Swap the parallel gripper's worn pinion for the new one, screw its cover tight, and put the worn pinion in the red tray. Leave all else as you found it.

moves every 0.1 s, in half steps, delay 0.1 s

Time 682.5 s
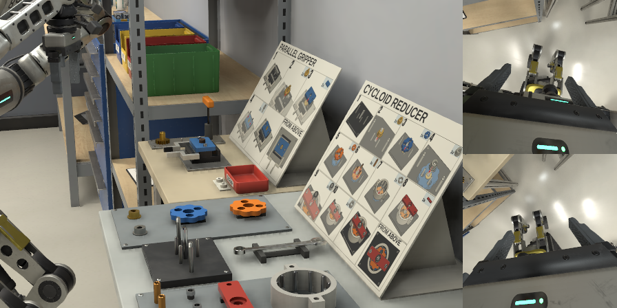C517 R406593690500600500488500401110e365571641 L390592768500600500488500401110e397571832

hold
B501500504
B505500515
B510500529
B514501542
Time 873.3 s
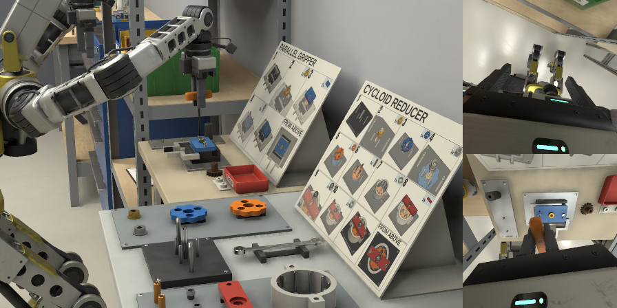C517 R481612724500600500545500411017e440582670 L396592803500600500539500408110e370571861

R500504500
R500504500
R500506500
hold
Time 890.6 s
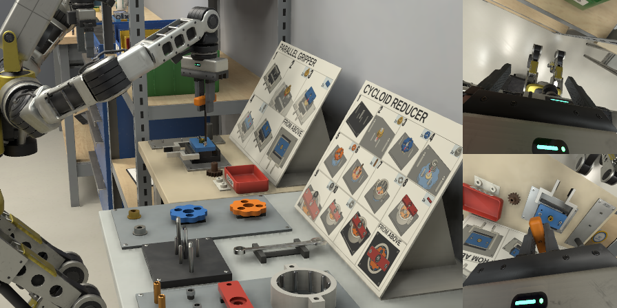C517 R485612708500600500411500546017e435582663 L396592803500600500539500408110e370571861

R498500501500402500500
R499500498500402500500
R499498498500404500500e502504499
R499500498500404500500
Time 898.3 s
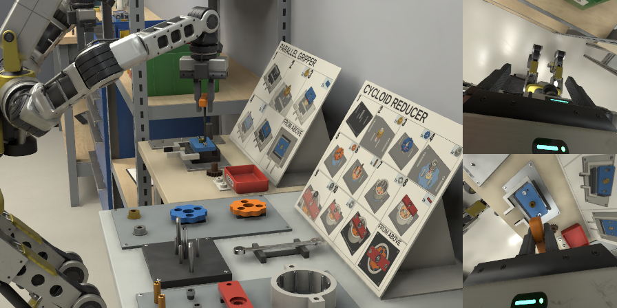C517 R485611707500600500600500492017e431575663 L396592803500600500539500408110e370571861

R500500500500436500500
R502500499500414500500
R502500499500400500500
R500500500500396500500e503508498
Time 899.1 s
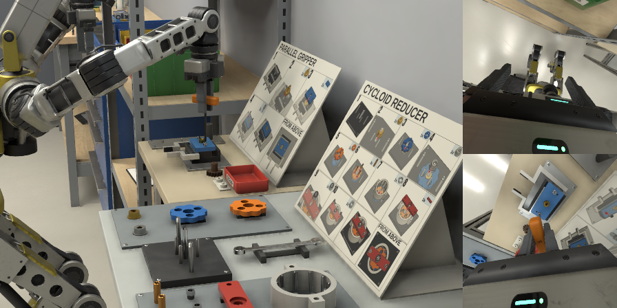C517 R485612707500600500529500596017e434580663 L396592803500600500539500408110e370571861

R498500501500394500500
R498500501500392500500
R500500500500392500500
R500500500500394500500e502504499
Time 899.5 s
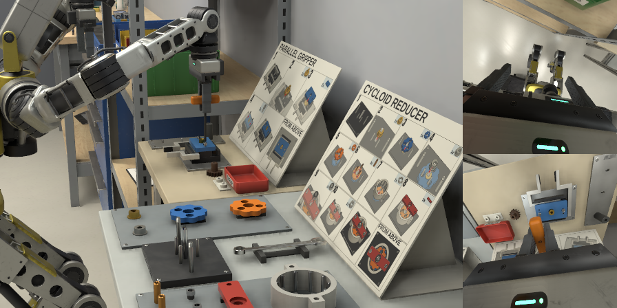C517 R485612708500600500459500591017e434581663 L396592803500600500539500408110e370571861

R498500501500394500500
R500500503500394500500
R500502500500394500500
R497500500500394500500e502504499
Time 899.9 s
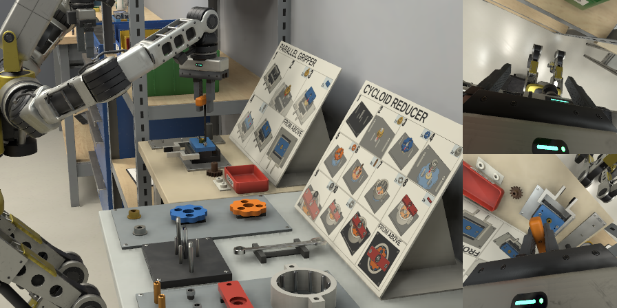C517 R485612708500600500403500523017e435583663 L396592803500600500539500408110e370571861

R497500500500394500500
R498498501500394500500
R501500502498394501500
R500500500498394501500e498494501
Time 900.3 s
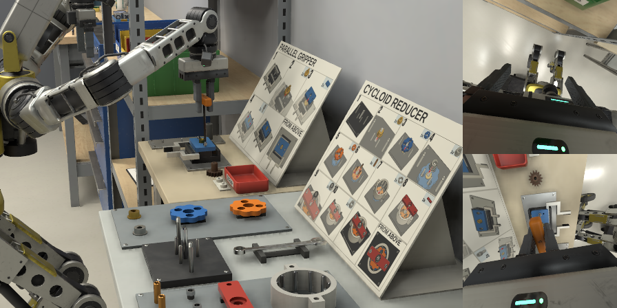C517 R485612708500600500417500445017e436585663 L396592803500600500539500408110e370571861

R499500498500392500500e494488499
R498498501500392500500
R500500500500396500500
R499500498500406500500
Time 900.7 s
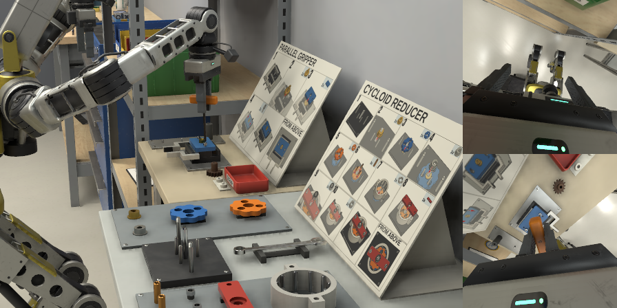C517 R484612708500600500483500401017e436584662 L396592803500600500539500408110e370571861

R498500497500418500500e499500498
R500502497500438500500
R502502499500458500500
R502502499500478500500
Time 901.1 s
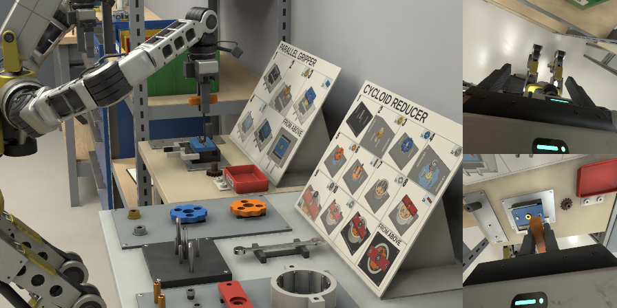C517 R484612708500600500538500407017e436585662 L396592803500600500539500408110e370571861

R500502500
hold
hold
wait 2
R500502500
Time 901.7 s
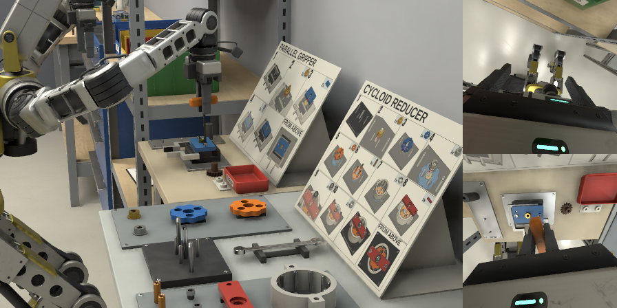C517 R484612707500600500543500410017e436585662 L396592803500600500539500408110e370571861

hold
R500502500
R498504501
hold
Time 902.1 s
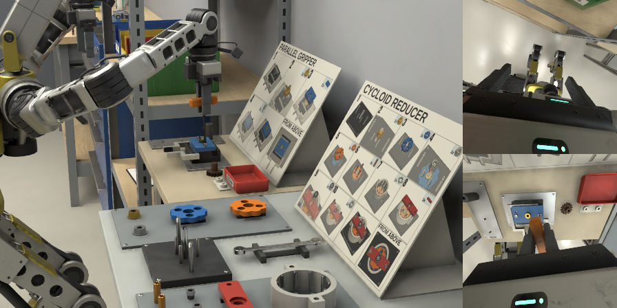C517 R484612707500600500543500410017e436585662 L396592803500600500539500408110e370571861

R501504502
R501504502
hold
R500504503
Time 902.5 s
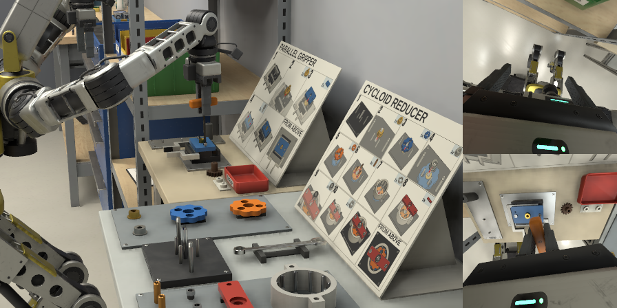C517 R484613707500600500543500410017e436585662 L396592803500600500539500408110e370571861

hold
hold
R500504500
hold
hold
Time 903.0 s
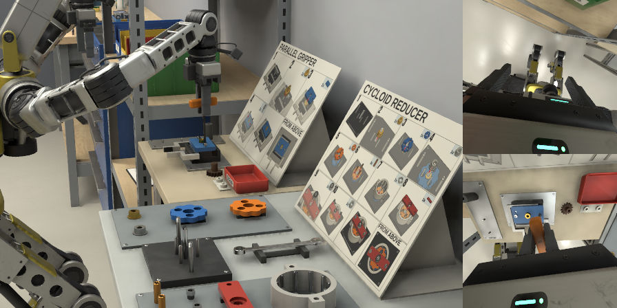C517 R484613708501600500543500410017e436585662 L396592803500600500539500408110e370571861

R501504502501506502500
R500504500501514502500
R500504500500528500500
R500504500500542500500
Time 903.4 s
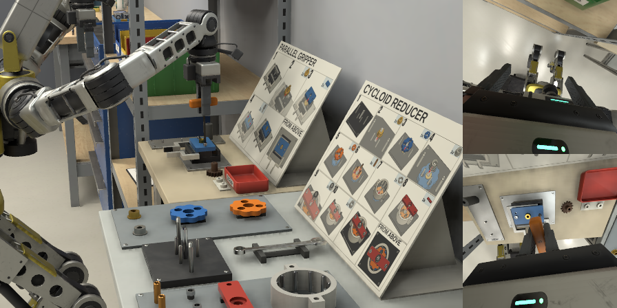C517 R484613708500600500533500405017e436585662 L396592803500600500539500408110e370571861

R500504500501556502500
R500504500501570502500
R498504501500584500500e494492499
R500504500500596500500
